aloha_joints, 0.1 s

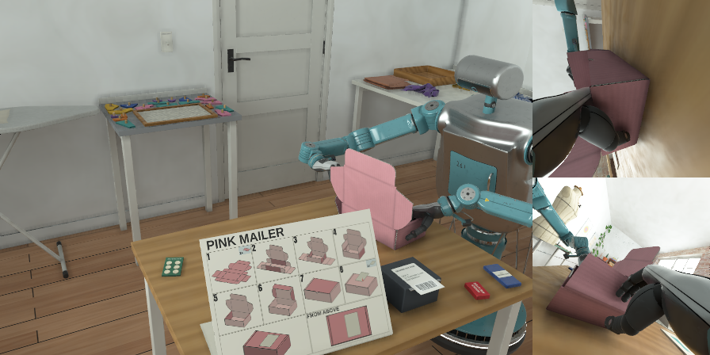R joints 73 37 -44 57 135 -76 -73, 626 -178 82, -3 70 -71, 23 70 68, 40, tips 15 19 124, 21 74 125, 4 74 126. L joints 79 48 -76 119 35 -44 -17, 596 110 30, 74 8 -67, -11 99 -1, 3, tips 10 -36 123, 21 -54 124, 4 -55 125. Torso joints 148. Base. Camera 1643 997 801, -47 -78 -41, -86 51 1
[1.381, 0.844, -1.329, 2.074, 0.607, -0.765, -0.301, 0.04, 0.010, -0.036, 0.123, 0.021, -0.054, 0.124, 0.004, -0.055, 0.125, 1.282, 0.641, -0.771, 0.989, 2.352, -1.334, -1.269, 0.41, 0.015, 0.019, 0.124, 0.021, 0.074, 0.125, 0.004, 0.074, 0.126, 0.148, 0.000, 0.000, 0.000]

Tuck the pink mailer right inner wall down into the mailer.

[1.372, 0.838, -1.342, 2.051, 0.611, -0.753, -0.311, 0.00, 0.018, -0.061, 0.113, 0.020, -0.039, 0.117, 0.004, -0.046, 0.121, 1.325, 0.546, -0.756, 0.818, 2.358, -1.464, -1.434, 0.41, 0.015, 0.020, 0.124, 0.021, 0.074, 0.125, 0.004, 0.074, 0.126, 0.147, 0.000, 0.000, 0.000]
